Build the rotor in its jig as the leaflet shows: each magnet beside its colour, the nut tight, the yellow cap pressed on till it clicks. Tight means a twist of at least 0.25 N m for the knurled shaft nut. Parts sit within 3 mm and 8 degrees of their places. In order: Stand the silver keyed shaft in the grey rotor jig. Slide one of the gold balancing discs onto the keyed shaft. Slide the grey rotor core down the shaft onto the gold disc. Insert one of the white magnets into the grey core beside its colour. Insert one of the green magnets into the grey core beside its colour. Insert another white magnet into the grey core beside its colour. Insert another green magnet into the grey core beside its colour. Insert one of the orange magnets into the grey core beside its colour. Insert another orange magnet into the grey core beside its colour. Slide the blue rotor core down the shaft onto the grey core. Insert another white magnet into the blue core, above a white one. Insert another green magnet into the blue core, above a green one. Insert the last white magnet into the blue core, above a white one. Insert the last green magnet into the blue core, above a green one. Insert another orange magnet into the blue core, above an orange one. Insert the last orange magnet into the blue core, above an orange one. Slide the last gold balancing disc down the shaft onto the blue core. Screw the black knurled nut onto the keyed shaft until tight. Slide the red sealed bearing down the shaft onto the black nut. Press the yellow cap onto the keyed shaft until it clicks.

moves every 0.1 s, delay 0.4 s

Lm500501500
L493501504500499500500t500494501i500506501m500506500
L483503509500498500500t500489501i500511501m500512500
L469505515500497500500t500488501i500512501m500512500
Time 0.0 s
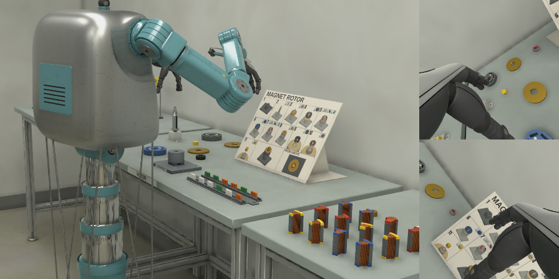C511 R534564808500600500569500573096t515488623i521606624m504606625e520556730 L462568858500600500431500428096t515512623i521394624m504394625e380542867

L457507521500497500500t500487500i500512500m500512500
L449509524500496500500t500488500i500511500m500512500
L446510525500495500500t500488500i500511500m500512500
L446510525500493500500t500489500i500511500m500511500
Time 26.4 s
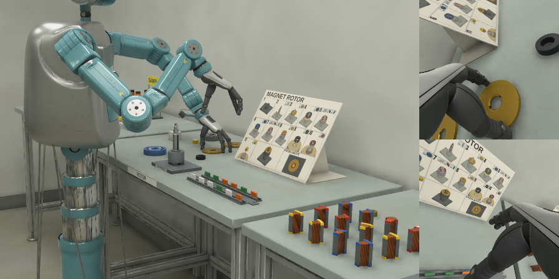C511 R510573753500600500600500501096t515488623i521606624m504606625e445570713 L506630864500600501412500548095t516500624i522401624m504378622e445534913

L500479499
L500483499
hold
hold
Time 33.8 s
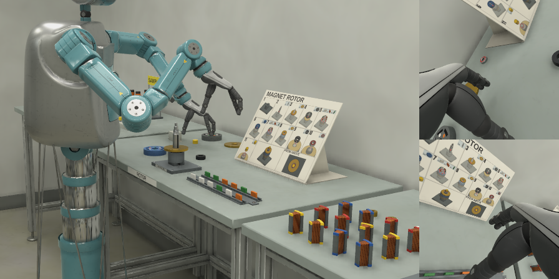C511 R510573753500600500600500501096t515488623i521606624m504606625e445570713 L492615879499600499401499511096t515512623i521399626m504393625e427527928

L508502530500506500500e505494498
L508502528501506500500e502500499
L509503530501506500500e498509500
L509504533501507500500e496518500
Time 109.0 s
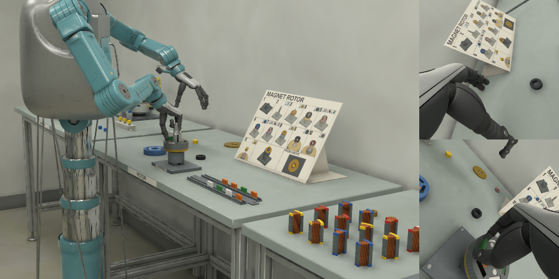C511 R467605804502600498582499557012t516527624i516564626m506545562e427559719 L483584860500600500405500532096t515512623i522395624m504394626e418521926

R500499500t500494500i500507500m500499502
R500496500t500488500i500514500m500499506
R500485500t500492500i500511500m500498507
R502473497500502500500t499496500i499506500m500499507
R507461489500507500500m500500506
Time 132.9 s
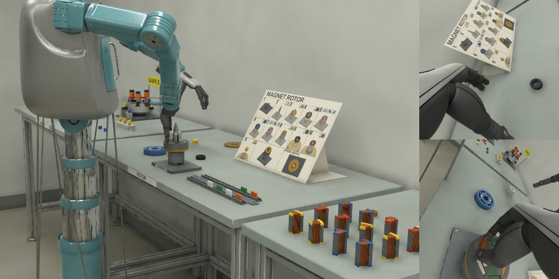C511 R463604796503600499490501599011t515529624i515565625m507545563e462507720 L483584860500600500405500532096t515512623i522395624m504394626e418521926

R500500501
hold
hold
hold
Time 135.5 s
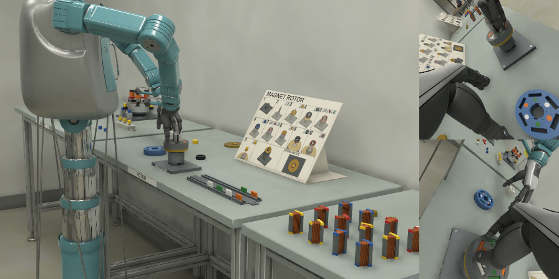C511 R463604796503600499490501599016t515526624i515569625m507545563e461510718 L458609856500600500439500579096t515512623i522395624m504394626e411524928

R478503449501520501500m499499503
R478507446501522500500
R480511444500524500500m500500501
R482513444500526501500
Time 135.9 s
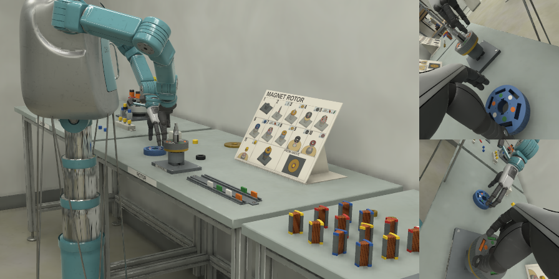C511 R461601790502600499498501600029t515517624i515577625m507544571e456512708 L448620854500600500457501590096t515512623i522395624m504394626e413526926

R485514447500525501500
R487513451500523500500
R490510461500518500500
R493506472500512500500
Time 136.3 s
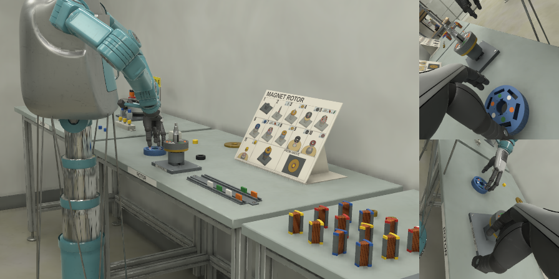C511 R450604765501600500534500594029t515516624i515577625m506543574e426521679 L448620854500600499458501591096t515512623i522395624m504394626e413526926

R497503485500506500500
hold
hold
hold
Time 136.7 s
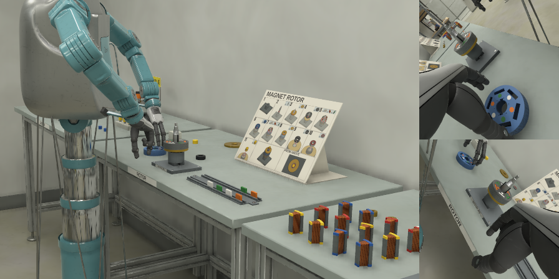C511 R445609748500600500559500581029t515516624i515577625m506544574e411520672 L448620854500600499458501591096t515512623i522395624m504394626e413526926

hold
hold
hold
hold
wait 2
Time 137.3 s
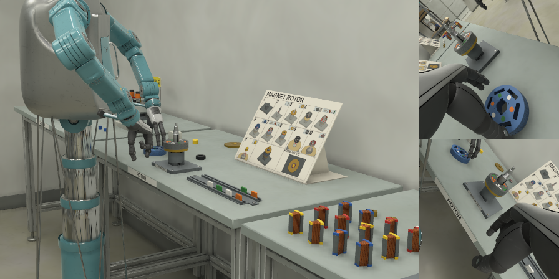C511 R445609744500600500563500578029t515516624i515577625m506544574e408518671 L448620854500600500457501591096t515512623i522395624m504394626e413526926

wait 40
L499510497501500500500
L499519495
L499521496
L500517499
L500511500
hold
hold
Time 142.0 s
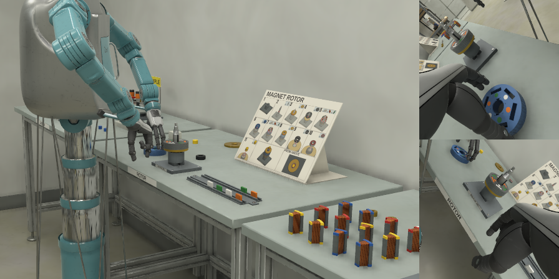C511 R445609744500600500563500578029t515516624i515577625m506544574e408519671 L448625853500600500458500591096t515512623i522395624m504394626e414530923

hold
L500500500500500501500
Lt500491501i499510501m501504499
L500500500
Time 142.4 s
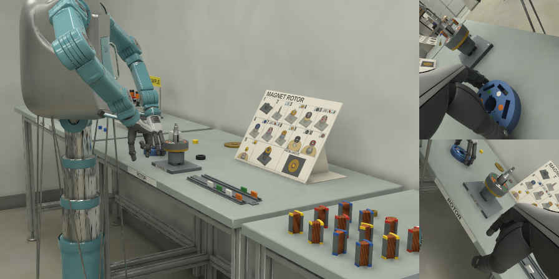C511 R445609744500600500563500578029t515516624i515577625m506544574e408519671 L448629853500600500458500591096t515512623i522395624m504394626e414532922

Lt500492501i500508501m500504500
Lt500499500i500502500m500506500
hold
Lm500505500
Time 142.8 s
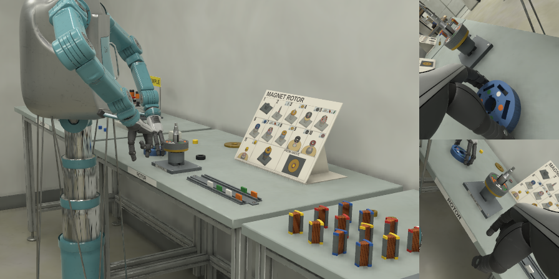C511 R445609744500600500563500578029t515516624i515577625m506544574e408519671 L447629853499600500458499591094t515508624i521400625m504397625e415532922

Lt500492501i500506501m500502500
Lt500478502i500514501m500506500
Lt501464500i499523501m500511500
Lt502459499i499527501m500513500
Lt502459498i499528500m500514500
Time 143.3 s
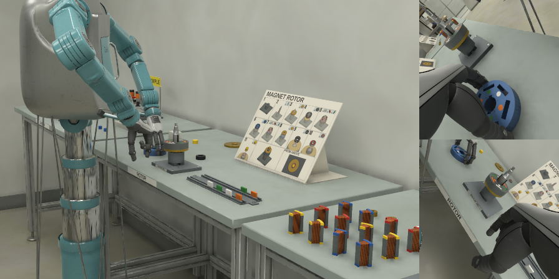C511 R445609744500600500563500578029t515516624i515577625m506544574e408519671 L447629853499600500457499591086t515504624i521403625m504403625e415532922

hold
hold
Li499529500
Lm500516500
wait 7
L500495500
L500490499
L502482496500499500500
L504476492500498500500
L506468486500495500500
L508464481500493500500
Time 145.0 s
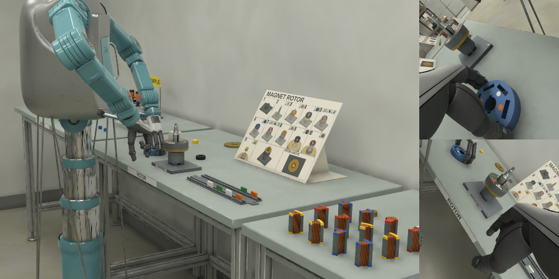C511 R445609744500600500563500578029t515516624i515577625m506544574e408519671 L447628853499600500458499591085t515503624i521404625m503403626e415531922

L510463476500491500500
L511464474500490500500
L513464472500490499500
L513465471500489499500
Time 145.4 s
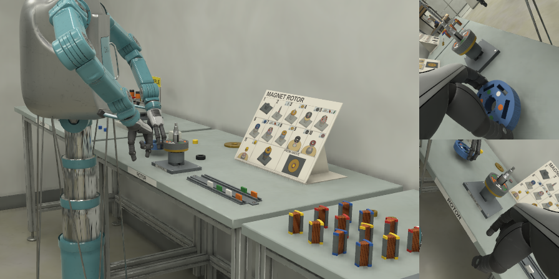C511 R445609744500600500563500578029t515516624i515577625m506544574e408519671 L449620850499600500454499589085t516503624i521404625m503404626e413529924

L514466470499489500500
L514468469499489500500
L515470468500489500500e526514476
L515472466500488500500e528514471
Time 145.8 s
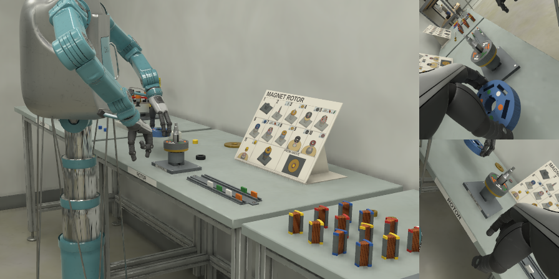C511 R445609744500600500563500578029t515516624i515577625m506544574e408519671 L453605840499600501442499582085t516503624i521404625m503404626e415532922

L516474465500488500500e528515465
L516477463500488500500e528515460
L515481462500489499500e527514457
L515484461500489499500e524511455
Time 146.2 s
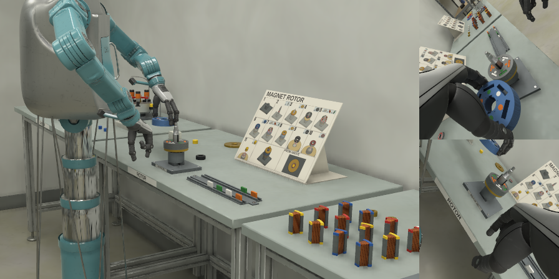C511 R445609744500600500563500578029t515516624i515577625m506544574e408519671 L459593827499600500430499571085t516503624i521404625m503404626e423538914

L513490464500490500500e519509457
L512495468500491500500e514507462
R500500500 L508501477500494500500e508506473
L505503485500496499500e504504483
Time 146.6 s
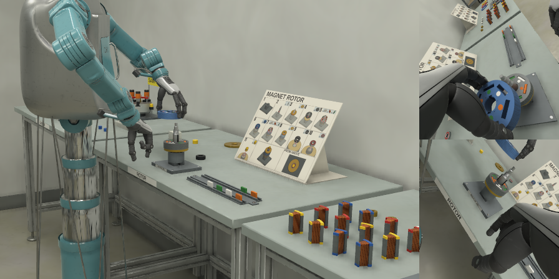C511 R445609744500600500563500578029t515516624i515577625m506544574e408519671 L466584811499600500418499558085t516503624i521404625m503404626e434544898

L502502493
hold
L500498500
hold
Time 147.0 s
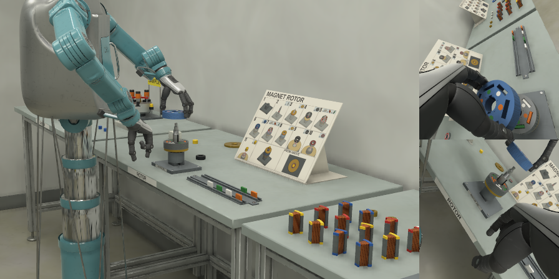C511 R445609744500600500563500578029t515516624i515577625m506544574e408519671 L471582798498600500412499547085t516503624i521404625m503404626e440547882

hold
L500505500
L500514500501501499500
L500519501
L500519501
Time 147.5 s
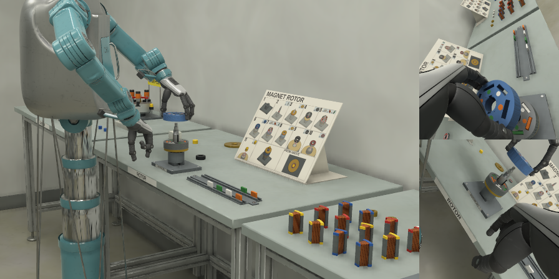C511 R445609744500600500563500578029t515516624i515577625m506544574e408519671 L471584796499600500411499545085t516503624i521404625m503404626e440548880

L500517500
L499514500
L500510499
L499508500
